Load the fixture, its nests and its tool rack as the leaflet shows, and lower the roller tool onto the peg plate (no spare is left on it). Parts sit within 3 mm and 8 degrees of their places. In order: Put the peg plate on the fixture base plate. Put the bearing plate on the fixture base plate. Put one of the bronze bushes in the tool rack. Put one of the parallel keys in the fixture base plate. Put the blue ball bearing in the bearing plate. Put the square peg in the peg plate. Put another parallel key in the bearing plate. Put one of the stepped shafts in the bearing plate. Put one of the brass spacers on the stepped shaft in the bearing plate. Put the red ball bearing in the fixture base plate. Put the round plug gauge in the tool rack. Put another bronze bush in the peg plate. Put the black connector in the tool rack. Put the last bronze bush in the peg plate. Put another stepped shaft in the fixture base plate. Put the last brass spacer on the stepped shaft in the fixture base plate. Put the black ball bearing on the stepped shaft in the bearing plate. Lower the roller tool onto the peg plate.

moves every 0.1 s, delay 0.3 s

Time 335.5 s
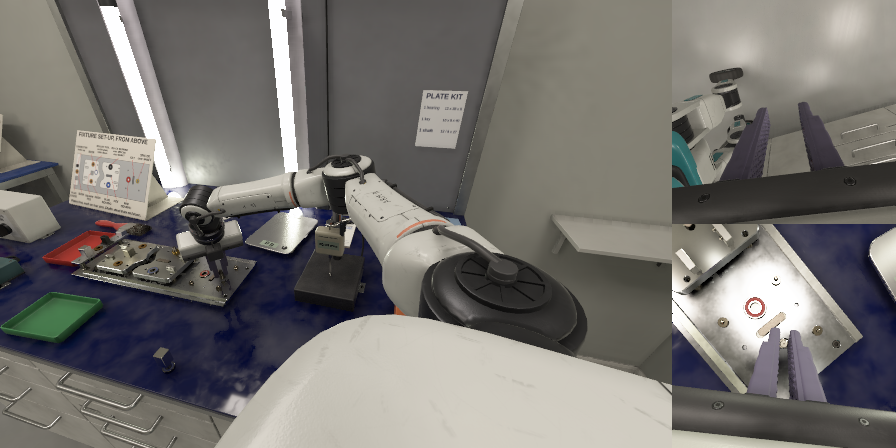C530 R418626392482593532587500548011e502547358 L411585198499600500407499538035e420528124 E431532

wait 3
R500501500
R500502500
hold
R499501500
R499501500
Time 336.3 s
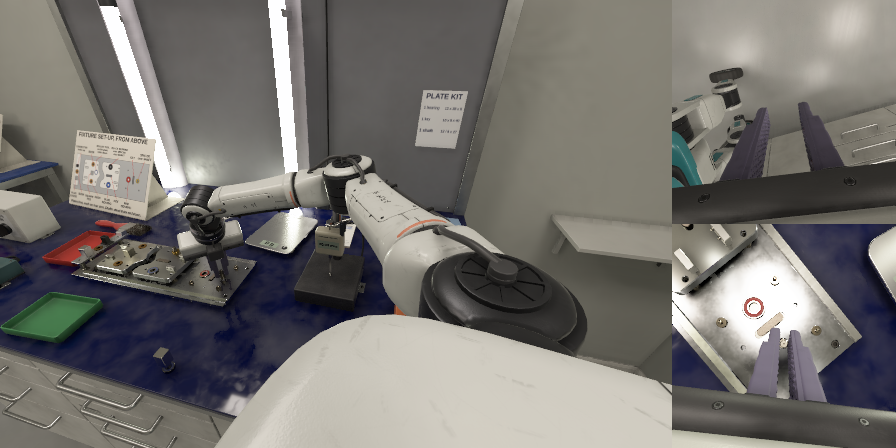C530 R419627392482593532587500548011e503547358 L411585198499600500407499538035e420528124 E431532

R500501500
R500501501
hold
hold
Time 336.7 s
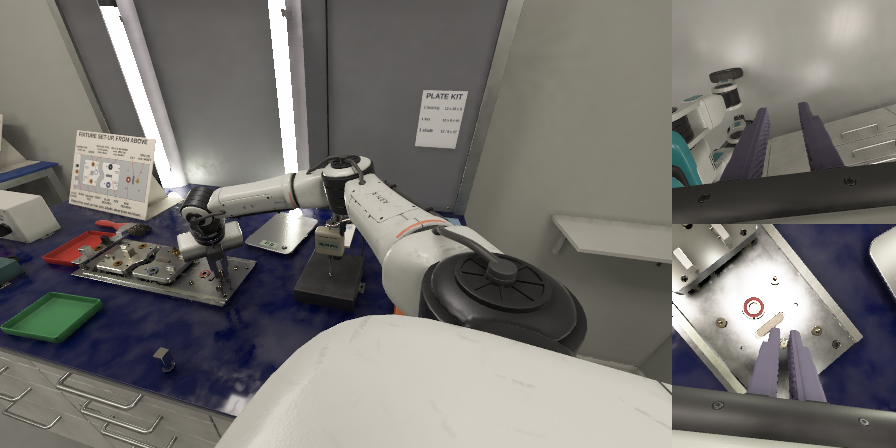C530 R419627392482593532587500548011e502547358 L411585198499600500407499538035e420528124 E431532

R500500500
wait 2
R500501500
hold
R500501500
R500501500
